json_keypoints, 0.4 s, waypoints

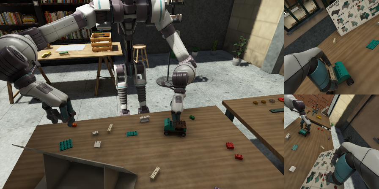R 766 -427 319, 0 0 -100, 52 86 0, 26, tips 22 26 153, 22 90 155, 9 54 92. L 625 119 76, 0 0 -100, -93 38 0, 36, tips 22 -20 153, 21 -97 155, 9 -56 79. Base. Camera 1313 -267 723, -83 23 -52, 27 96 -1
{"right": {"points": [765.7, -427.1, 438.6, 753.9, -447.2, 318.7, 777.5, -407.8, 318.6], "thumb": [21.8, 25.7, 153.2], "index": [22.2, 89.9, 154.7], "middle": [8.9, 54.3, 92.4]}, "left": {"points": [625.4, 118.9, 196.4, 599.3, 129.5, 76.5, 651.4, 108.3, 76.4], "thumb": [22.0, -19.8, 153.2], "index": [21.2, -97.2, 154.7], "middle": [8.8, -55.6, 79.0]}, "base": [0.0, 0.0, 0.000]}

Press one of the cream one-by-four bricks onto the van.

{"right": {"points": [766.0, -427.2, 438.2, 754.4, -447.0, 318.3, 777.9, -408.1, 318.2], "thumb": [21.8, 25.8, 153.2], "index": [22.2, 89.6, 154.7], "middle": [8.9, 53.9, 91.8]}, "left": {"points": [623.2, 120.0, 193.2, 604.4, 127.7, 73.3, 641.9, 112.4, 73.2], "thumb": [24.0, -45.8, 148.2], "index": [24.3, -72.3, 150.7]}, "base": [-0.1, -0.5, 0.000]}
